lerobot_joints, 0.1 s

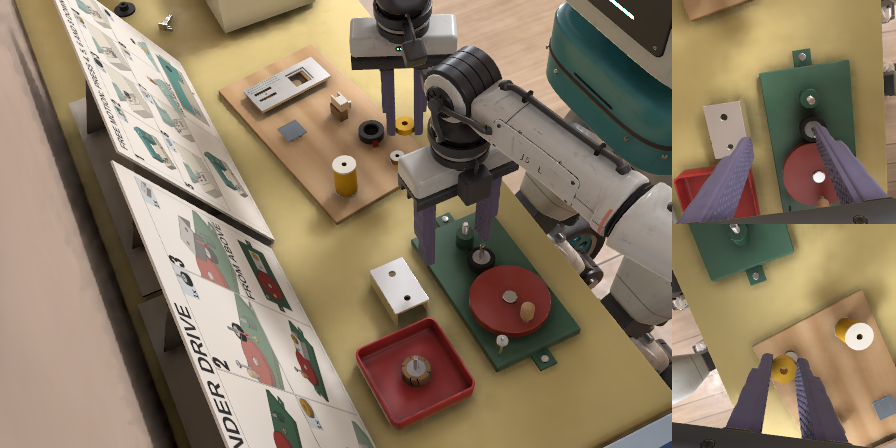R joints 100 31 -88 113 -79 93 -158, 379 -90 99, 0 0 -100, 87 -49 0, 25. L joints 93 32 -84 106 95 -97 -17, 419 105 86, 0 0 -100, -100 4 0, 68. Torso joints 205. Base. Camera 776 627 931, -22 -58 -79, -89 45 -8
{"right_j1.pos": 99.8, "right_j2.pos": 31.2, "right_j3.pos": -87.8, "right_j4.pos": 113.4, "right_j5.pos": -79.4, "right_j6.pos": 93.2, "right_j7.pos": -158.1, "right_grip.pos": 20, "left_j1.pos": 93.3, "left_j2.pos": 31.7, "left_j3.pos": -83.9, "left_j4.pos": 106.1, "left_j5.pos": 95.2, "left_j6.pos": -96.8, "left_j7.pos": -17.3, "left_grip.pos": 53, "t1.pos": 204.7, "forward.pos": 0.0, "left.pos": 0.0, "turn_left.pos": 0.0}

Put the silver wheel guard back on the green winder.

{"right_j1.pos": 99.3, "right_j2.pos": 31.2, "right_j3.pos": -88.2, "right_j4.pos": 113.7, "right_j5.pos": -80.1, "right_j6.pos": 92.7, "right_j7.pos": -158.0, "right_grip.pos": 0, "left_j1.pos": 92.5, "left_j2.pos": 27.0, "left_j3.pos": -85.0, "left_j4.pos": 93.9, "left_j5.pos": 92.8, "left_j6.pos": -96.1, "left_j7.pos": -25.0, "left_grip.pos": 53, "t1.pos": 210.4, "forward.pos": -0.1, "left.pos": 0.0, "turn_left.pos": 0.0}
